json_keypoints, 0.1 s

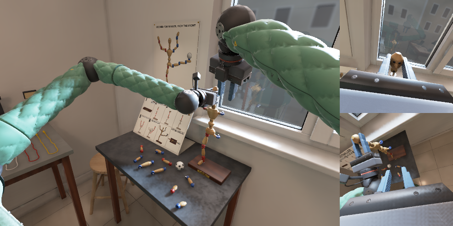R 726 -176 475, 39 16 -91, -8 -97 -21, 29. L 886 -51 425, 100 2 0, 2 -100 0, 30. Camera 216 -413 630, 66 63 -39, 70 -72 2
{"right": {"points": [679.1, -195.5, 583.6, 727.8, -152.4, 479.8, 723.7, -200.4, 469.6]}, "left": {"points": [766.2, -52.8, 424.9, 886.6, -75.7, 425.0, 885.7, -25.7, 425.0]}}

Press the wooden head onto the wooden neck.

{"left": {"points": [765.6, -53.2, 424.2, 885.8, -61.0, 424.3, 885.4, -41.0, 424.3]}}
